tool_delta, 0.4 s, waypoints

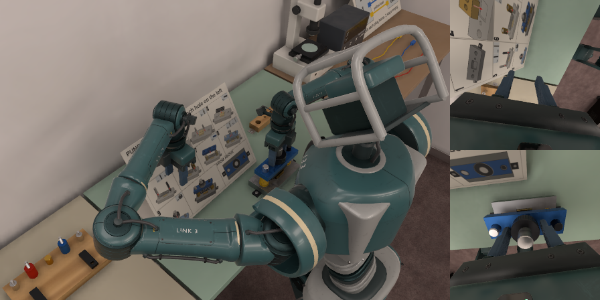R 175 962 927, 0 100 -1, 56 0 83, 61. L -121 834 730, 0 100 1, 74 1 -67, 44. Base. Camera 1066, 1 71 70, 100 -1 0

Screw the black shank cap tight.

R500500500500500500462 L500500500500500500500 B500500500
